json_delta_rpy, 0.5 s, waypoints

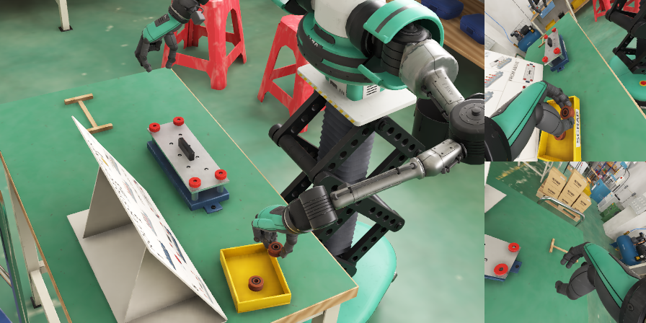R 435 -238 171, 0 0 -100, 97 -25 0, 36, tips 15 22 124, 24 72 125, 6 73 125, -10 40 66, -22 39 60. L 431 369 65, 0 0 -100, -20 98 0, 22, tips 15 -27 124, 24 -62 125, 6 -65 126, -9 -41 60, -21 -39 54. Base. Camera 997 1161 1053, -40 -67 -62, -88 48 5

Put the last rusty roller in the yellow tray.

{"right": {"position": {"x": 0.0, "y": -0.1, "z": -0.2}, "thumb": {"thumb_x": -0.2, "thumb_y": 0.0, "thumb_z": 0.0}, "index": {"index_x": -0.5, "index_y": 0.1, "index_z": 0.4}, "middle": {"middle_x": 0.3, "middle_y": 0.4, "middle_z": -0.1}, "ring": {"ring_x": -0.1, "ring_y": 0.1, "ring_z": -0.8}, "little": {"little_x": 0.2, "little_y": 0.0, "little_z": 0.0}}, "left": {"position": {"x": 36.1, "y": 2.0, "z": 2.5}, "rotation": {"roll": 0.3, "pitch": -0.3, "yaw": 0.0}, "grip": 0.07, "thumb": {"thumb_x": 0.6, "thumb_y": -11.1, "thumb_z": -2.8}, "index": {"index_x": -1.0, "index_y": 4.8, "index_z": -1.5}, "middle": {"middle_x": -0.2, "middle_y": 6.6, "middle_z": -2.2}, "ring": {"ring_x": -1.0, "ring_y": -1.0, "ring_z": -3.0}, "little": {"little_x": 0.0, "little_y": -1.0, "little_z": -2.0}}, "base": {"forward": 0.0, "left": -0.2, "turn_left": 0.0}}
